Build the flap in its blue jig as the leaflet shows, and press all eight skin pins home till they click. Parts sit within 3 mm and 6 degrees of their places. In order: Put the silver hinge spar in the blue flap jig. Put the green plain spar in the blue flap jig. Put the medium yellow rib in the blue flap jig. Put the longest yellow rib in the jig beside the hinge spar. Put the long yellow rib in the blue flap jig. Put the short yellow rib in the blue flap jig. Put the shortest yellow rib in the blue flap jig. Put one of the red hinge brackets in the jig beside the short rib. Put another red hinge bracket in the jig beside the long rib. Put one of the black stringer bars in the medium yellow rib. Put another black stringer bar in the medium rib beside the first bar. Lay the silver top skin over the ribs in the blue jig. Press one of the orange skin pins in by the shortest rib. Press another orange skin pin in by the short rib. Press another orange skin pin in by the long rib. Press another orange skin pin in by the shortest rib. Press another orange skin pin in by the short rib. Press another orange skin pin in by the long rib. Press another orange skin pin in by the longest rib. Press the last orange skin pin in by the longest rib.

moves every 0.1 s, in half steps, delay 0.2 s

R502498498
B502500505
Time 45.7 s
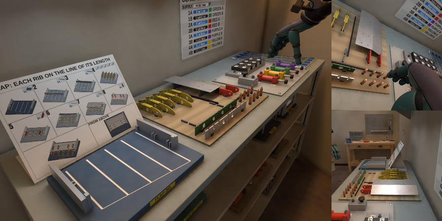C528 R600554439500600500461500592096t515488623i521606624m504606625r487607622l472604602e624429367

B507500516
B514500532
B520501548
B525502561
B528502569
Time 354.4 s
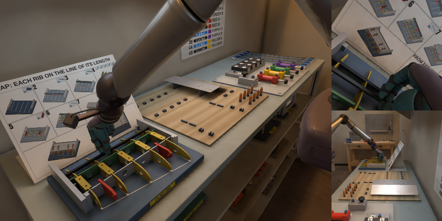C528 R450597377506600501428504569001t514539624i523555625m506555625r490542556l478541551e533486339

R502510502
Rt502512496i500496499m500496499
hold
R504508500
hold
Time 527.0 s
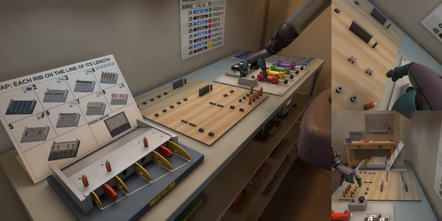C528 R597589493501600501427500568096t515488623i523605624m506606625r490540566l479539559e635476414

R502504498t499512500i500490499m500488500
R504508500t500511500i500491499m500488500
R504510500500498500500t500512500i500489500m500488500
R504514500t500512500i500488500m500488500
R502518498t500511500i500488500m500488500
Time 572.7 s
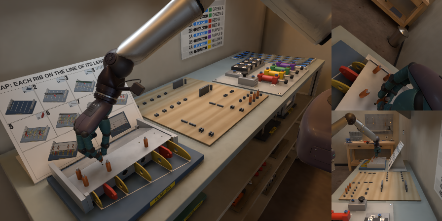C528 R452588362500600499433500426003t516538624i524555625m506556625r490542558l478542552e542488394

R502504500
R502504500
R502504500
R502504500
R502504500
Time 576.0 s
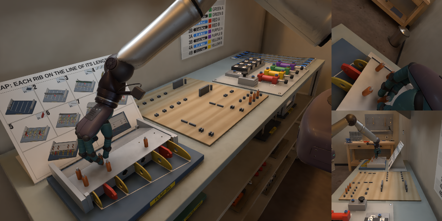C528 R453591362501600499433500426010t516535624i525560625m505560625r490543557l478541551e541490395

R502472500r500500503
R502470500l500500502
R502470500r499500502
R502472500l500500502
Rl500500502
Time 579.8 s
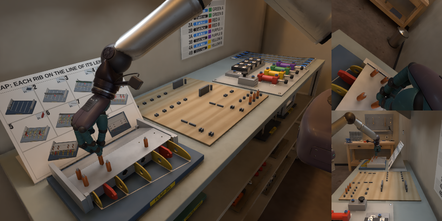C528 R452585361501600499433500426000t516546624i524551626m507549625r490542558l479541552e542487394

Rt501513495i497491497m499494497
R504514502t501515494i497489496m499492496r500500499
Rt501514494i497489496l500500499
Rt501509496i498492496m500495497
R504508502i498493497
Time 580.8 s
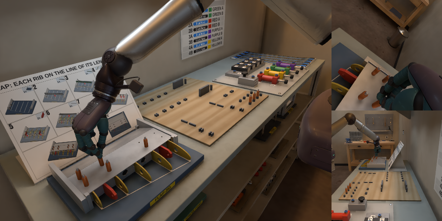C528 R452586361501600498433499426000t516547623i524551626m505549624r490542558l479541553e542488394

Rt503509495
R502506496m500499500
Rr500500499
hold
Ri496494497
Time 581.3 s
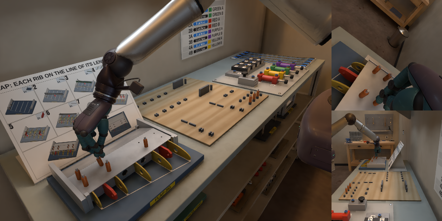C528 R452587362501600499433500426000t516555619i524545624m506541621r490543556l479542551e542489394

hold
hold
Rt502508496
Rm500501501
hold
hold
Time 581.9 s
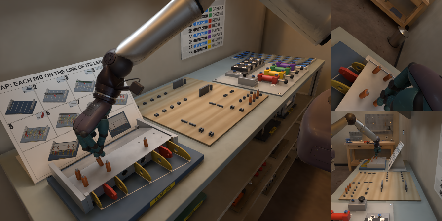C528 R452588362501600499433500426000t515556619i522543623m505539619r490543556l478542551e541489394

R502504498
hold
Rt502506497i499496498m500502501
R504502500t502502499i500498499m500504502
R504500500t502500501i500499500m501505503
R506498502t501498502i500501501m501506504
R506494502t501496502
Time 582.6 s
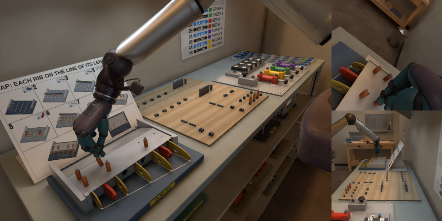C528 R452588362501600498433500426000t515556619i522543623m505539619r490543556l478542551e542489394

R508492504t501495502m501506504
R506488504t501494502i501500500
R506484504i500501500m501507504r500500501
R506480504t500489504i501505501m501510505r500499502l500499502
R504478504t500490504r500498505l500498504
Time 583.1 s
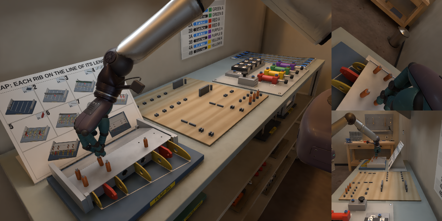C528 R453587362501600499433500426000t515555620i523544624m505540620r490543556l478542551e542488395

R504476502r500498506l500498505
R504478502t501492503i501504501
R502480500l501500502
R502484500r500500501
Rt501492504l500500501
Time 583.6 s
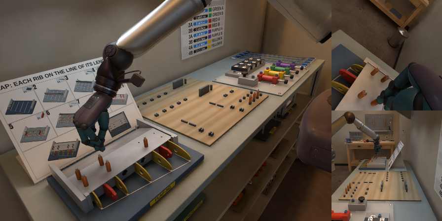C528 R453583363501600499433500426000t515554620i522545624m505540619r490540562l478539556e544486394

Rm501509506
hold
Rt501491503i501504501r500500501
Rt501490503m501510505l500500501
Rr500500501
Rt501492503m501509505
hold
Rl500500499
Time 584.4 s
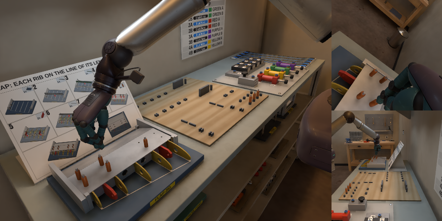C528 R453581363501600499433500426000t514554620i522545624m505540619r490540563l479540557e544485394

Rr500500499
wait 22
R504494502i502507502
R504488502t501490504i502508502m501511506r500500501l500500501
R506484504t501479505i501515502m501516506r500500502l500500502
R508482506t501477504i502518502m501520505r500500503
R510482509t500477504
R512482509i501510501r500500501
R510486507i499503499m500509502
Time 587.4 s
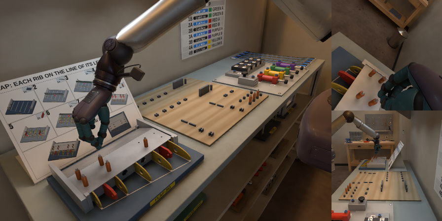C528 R453580363501600499433500426000t517549621i524556626m505544619r490540565l479539559e545484394

hold
hold
hold
hold
R517496511500502500500
R531496522500506500500
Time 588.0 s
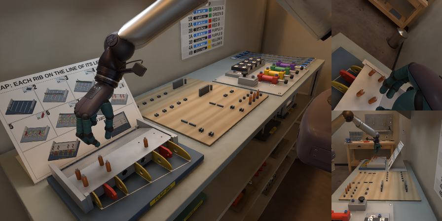C528 R455578364501600499433500426021t515529625i524565625m506565625r490540566l479540559e547482395

R554494541500510500500
R573494554500514500500
R591496568500522500500
R604502577500528500500
R612504583500534500500
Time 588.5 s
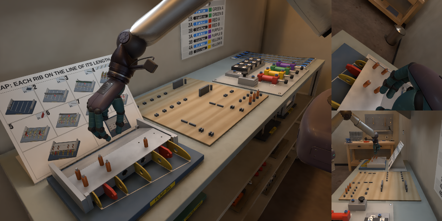C528 R462577370501600499429500430021t515529625i524565625m506565625r490540566l479540559e552479397

R614506586500536500500
R615506590500538500500
R615506592500538500500
R615506594500538498500
R617506594500538498500
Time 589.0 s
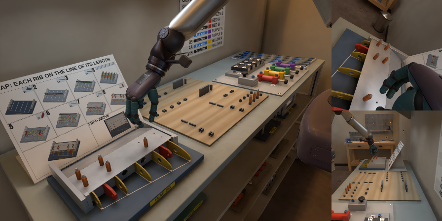C528 R483578386500600498415499448021t515529625i524565625m506565625r490540566l479540559e570470404

R617506592502538498500
R619506592502540500500
R617506590502538500500e594482501
R617506590500538500500e592484499
R615506590500538500500e588488496
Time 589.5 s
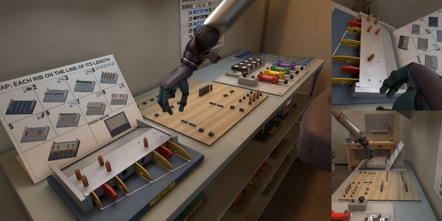C528 R503579403500600499405500469021t515529625i524565625m506565625r490540566l479540559e590465407

R617504592500538498500e588490494
R617504594502540498500e586494492
R615504592502538498500e582496490
R615506590502538500500e578500488
R615508590500538500500
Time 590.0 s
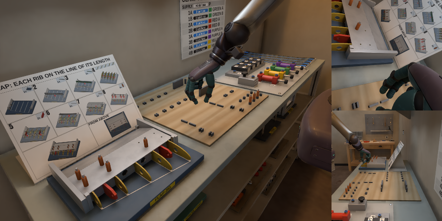C528 R528580422500600499400500497021t515529625i524565625m506565625r490540566l479540559e608463407

R617508590500540500500
R617506590500540500500
R616506588502538498500
R616504588502538498500
R616504586502538498500
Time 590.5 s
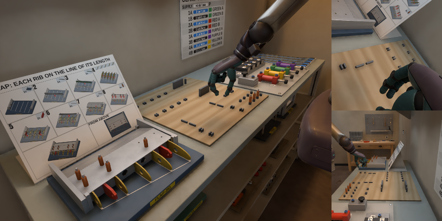C528 R550582440500600499403500523021t515529625i524565625m506565625r490540566l479540559e623463404

R618506588500538500500
R616506588500538500500
R616510586500538500500
R612510587502540500500
R610514585502538498500
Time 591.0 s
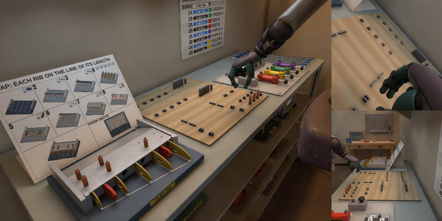C528 R573583457500600499412500547021t515529625i524565625m506565625r490540566l479540559e633465402

R600522579502530498500
R588530570502522498500
R575536558500514500500
R562540549500510500500
R544540532
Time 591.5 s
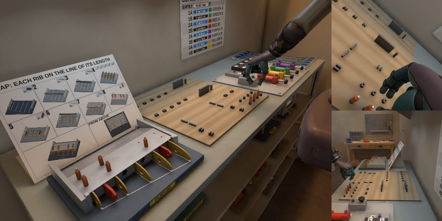C528 R593587473500600500424500565021t515529625i524565625m506565625r490540566l479540559e639469404

R523540517
R510538506502502500500
R504536502
R502534498
R500530498
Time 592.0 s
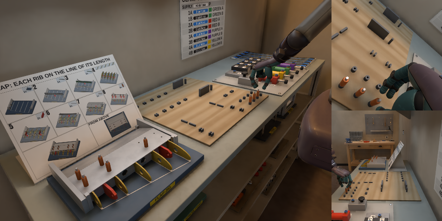C528 R600595478500600499426500567021t515529625i524565625m506565625r490540566l479540559e644476409

R498524496
R498518496
hold
hold
hold
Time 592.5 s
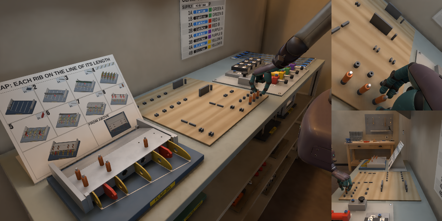C528 R600601478500600500426500567021t515529625i524565625m506565625r490540566l479540559e647481411

R500500498
hold
hold
hold
hold
R496500496
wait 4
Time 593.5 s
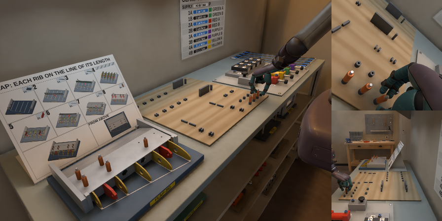C528 R600601478500600500426500567021t515529625i524565625m506565625r490540566l479540559e647482412

R498496498t500504499m500499500
Rt500509498i500497499m500497499r500500498l500500499
Rt500504499i500499500m500499500r500500499l500499500
Rt500506498i500498499m500498499r500500499l500500499
Rt501509497i499496499m500496498r500500497l501500497
Rt501509497i499495499
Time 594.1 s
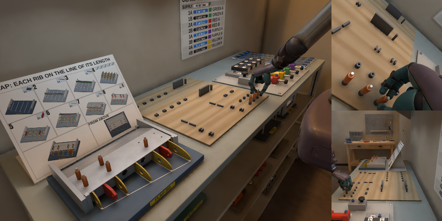C528 R599601478500600500426500567013t515535623i524563625m506563625r490540565l479539559e647482412

Rm500497499r500500497
Rt500502500i500498500r500500497l500500498
Rt500501501i500499500m500499501l500500498
Rr500500497l500501498
Ri500498500m500499500l500501498
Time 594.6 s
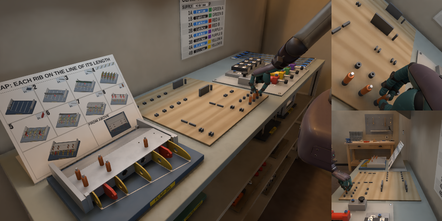C528 R599601478500600500426500567005t516540622i523561624m506560623r490540561l479539555e647482412

Rm500498500r500501497l500501498
Rt500503499
Rr500501499l500501499
Rr499502499
hold
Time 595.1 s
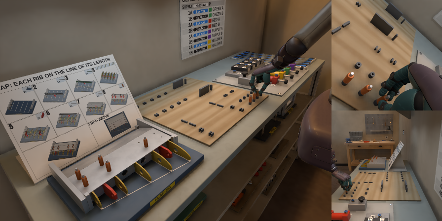C528 R599601478500600500426500567005t516540623i523560625m506559624r490541557l479541552e647481412

hold
Rt500501500i500499500
Rt500499500i500499500m500499500r500499500
Rt500498500i500502500m500502500
Rt500496500i500505500m500505500
Rt500496500i500505500m500505500
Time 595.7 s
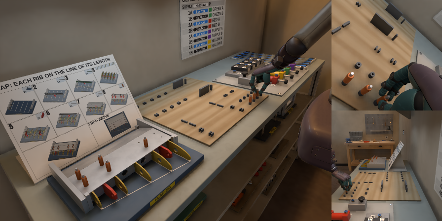C528 R599601478500600500426500567005t516539623i523560625m506559625r490542556l478541551e647481412

Rt500495500i500502500r500500502l500499501
Rt500494501i500501500l500499504
Rm500501500r500499506l500499503
Rt499496501r500499504l501498503
Rm500501501l501499504
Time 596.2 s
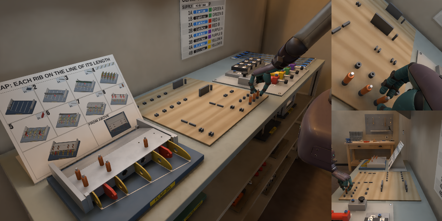C528 R599601478500600500426500567017t516532623i523564625m506564625r490542558l478541553e647482412

Ri500501500r500500502l501499504
Rt500499500r500500502l500500503
Rr500500502
Rr500500502
hold
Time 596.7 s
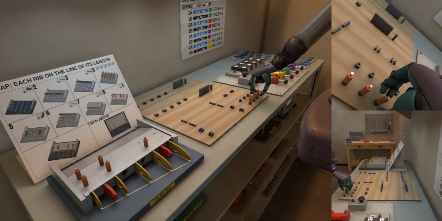C528 R599601478500600500426500567022t515528624i523566625m506566626r490541564l479539559e647482412

Rt500503499m500498499
R498498500t501507499i500498500m500496499r500500498l500501498
Rt500504500i500496500m500495500r500500501l501500500
Rl500500501
Rt499501501i500496500m500496500
Rt500502500i500496500m500495500
Rt500504500i500496500m500495500
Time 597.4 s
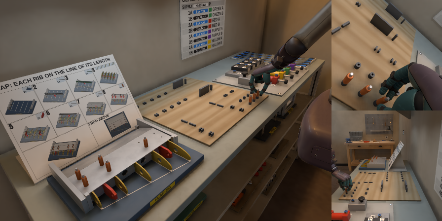C528 R599601478500600500426500567014t515533624i523562625m506561625r490540566l479539559e647482412

Rt500504500i500496500m500495500
Rt500504500i500496500m500495500
Rt500499500i500496500m500500499
Rt500502499i500499500m500498499
Rt500507498i499499499m500497498r500500498l501500498
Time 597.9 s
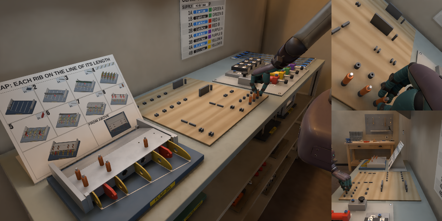C528 R599601478500600500426500567005t515536625i524557625m506555626r490541566l478539560e647482412

Rm500497499r500500497
Rr500500497l501500497
Rt500505499i500498499r500500497
Rt500504499r500500497l500500498
Rl500501498
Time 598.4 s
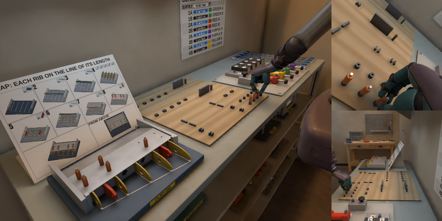C528 R599601478500600500426500567004t515537624i523557625m506554625r490541564l479539558e647482412

hold
R498496498r500501499l500501499
R498492498
R498488498
R500486498
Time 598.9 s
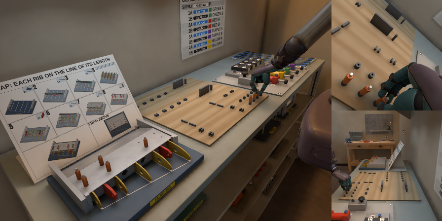C528 R599601478500600500426500567004t515537624i524557625m506554625r490541561l479540555e647482412

R500484498e486484495
R500480498e484480493
R500472498e482476491
R500468498e483474487
R500466498e485474485
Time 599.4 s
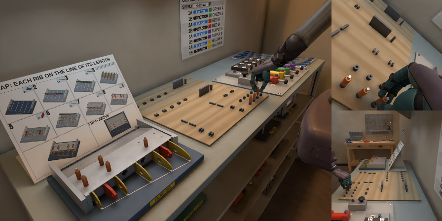C528 R599598478500600500426500567004t515537624i524557625m506554625r490541560l479541555e645479411

R500462496e485472483
R500454496e483468477
R492450490500498500500
R477452479500496500500
R458456466500492500500
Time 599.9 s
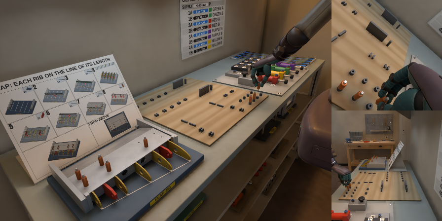C528 R599591478500600500426500567004t515537624i524557625m506554625r490541560l479541555e642474408

R444458455500490500500
R431464445500484500500
R417476434500476500500
R406486425500466500500
R398490417498460500500
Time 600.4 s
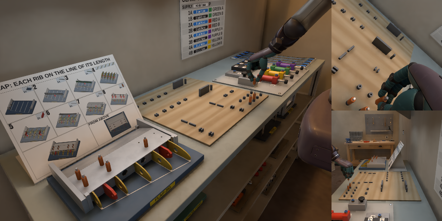C528 R591583473500600500423500564003t515537624i524557625m506553625r490541560l479541555e637467403

R394490415498458500500
R394490415498456500500
R392494415500456500500
R392494417500456500500t501505498i499497499m500499500r500500499
R394496417500456500500
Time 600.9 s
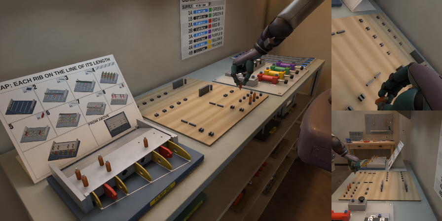C528 R570581456500600500408500540003t515537624i524557625m506553625r490541560l479541555e632464401

R392496415498456502500
R394496413498456502500
R392494415500456502500
R394492417500456500500
R398492419500456500500e431500515
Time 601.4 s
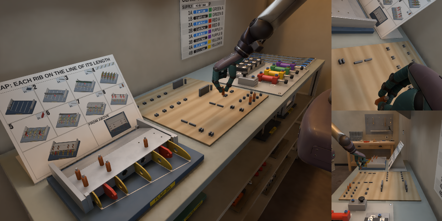C528 R548580441500600499401500511003t515537624i524557625m506553625r490541560l479541554e624464405

R398490417498456500500
R396492417500456502500
R394494415498456502500
R394496417500458502500
R396496417498458500500
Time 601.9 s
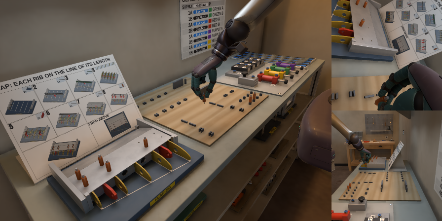C528 R527579425501600499402500481003t515537624i524557625m506553625r490541560l479541554e611464408

R398494417500458500500
R396492417500456500500
R394492417500456502500
R392492417500456502500
R392494417498456502500
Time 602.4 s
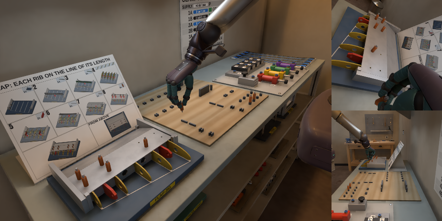C528 R507578410501600499411500454003t515537624i524557625m506553625r490541560l479541554e595467411

R396498419498460500500t500504499i499496499
R402504423500464500500t500505499l500500499
R412514430500470500500i499495499r500501499
R425524438500480502500t501507498
R439532449500488502500r500501499l500500499
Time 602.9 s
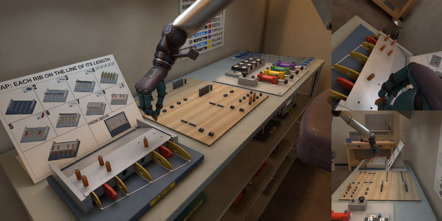C528 R486578395501600499427500432003t515537624i523557625m506553625r490541559l478541554e576474412

R454534460500494502500i499495498m500498499r500500499
R471532473500496502500t501504499i499496498m500499500
R485530485
R496526494r500500501l501500501
R500522500
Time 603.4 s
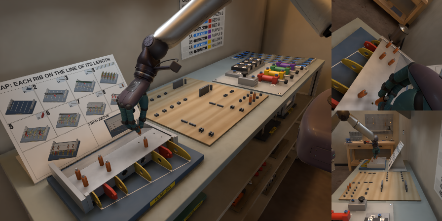C528 R475584386501600499433500426003t515537624i523557625m506553625r490542558l478541553e563482411

R502514502
hold
hold
hold
hold
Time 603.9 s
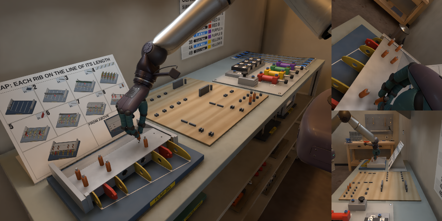C528 R474588386500600499433499426003t515537624i523557625m506553626r490542559l479541554e561485412

hold
hold
R504498502
R506498502
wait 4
R502498500500500504500
R502498500498500508500
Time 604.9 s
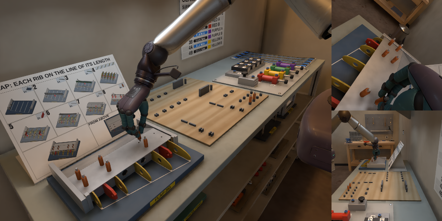C528 R475588386500600499433499426003t515537624i523557625m506553626r490542559l479541554e562484412

R502498502499500512500
R502498500499500512500
R502500500
R502500500498500506500
R502502500
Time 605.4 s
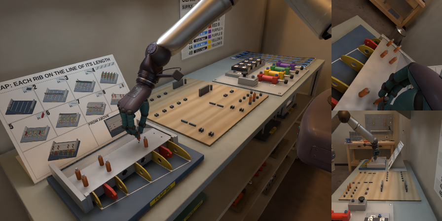C528 R474588386495600498433495426003t515537624i523557625m506553626r490542559l479541554e563485414

R502504500
R504504500
R504504500
R504504500
R504504500
